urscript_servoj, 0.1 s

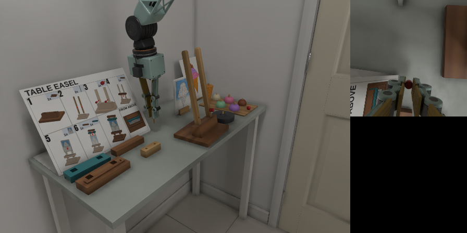R joints 8 52 80 -8 46 87, 940 -166 102, 1 -10 -99, -100 0 -1, 14. Torso joints 134. Camera 254 526 486, 59 -71 -39, -78 -63 -2
servoj([0.1431, 0.9119, 1.4032, -0.1399, 0.8109, 1.5213])
rq_move(234)
set_torso([0.134])

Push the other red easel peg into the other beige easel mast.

servoj([0.1500, 0.8528, 1.4882, -0.0854, 0.7527, 1.4632])
rq_move(255)
